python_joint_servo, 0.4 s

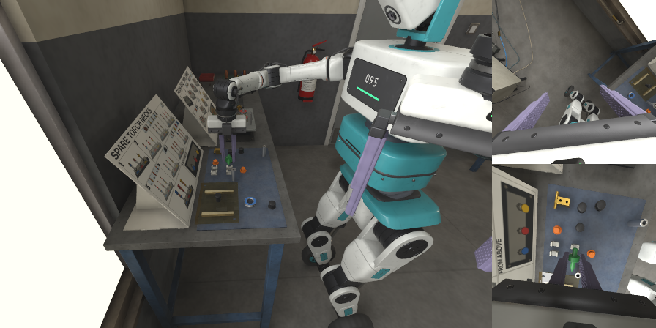R joints 73 34 -74 89 -104 96 147, 505 -173 65, 0 0 -100, -100 8 0, 27. L joints 155 78 -119 116 -62 115 -89, 306 378 323, 0 0 -100, 76 -65 0, 128. Torso joints 373. Base. Camera 532 523 542, -11 -80 -59, -99 13 1
right.servo_j([1.271, 0.589, -1.296, 1.553, -1.822, 1.672, 2.567])
right.gripper.move(0.027)
left.servo_j([2.702, 1.358, -2.072, 2.027, -1.086, 2.014, -1.560])
left.gripper.move(0.128)
torso.move(0.373)
base.move(0.000, 0.000, 0.000)

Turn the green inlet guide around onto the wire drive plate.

right.servo_j([1.279, 0.611, -1.295, 1.572, -1.810, 1.676, 2.484])
right.gripper.move(0.019)
